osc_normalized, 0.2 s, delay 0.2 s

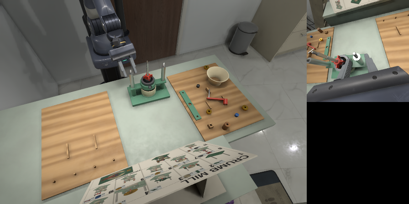R 473 51 1015, 69 9 -72, 12 -99 0, 40. Base. Camera 1039 -62 1582, -53 22 -82, 38 93 0

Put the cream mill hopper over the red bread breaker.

[-0.047, -0.007, 0.123, -0.016, 0.084, 0.007, 0.27, 0.000, 0.000, 0.000]
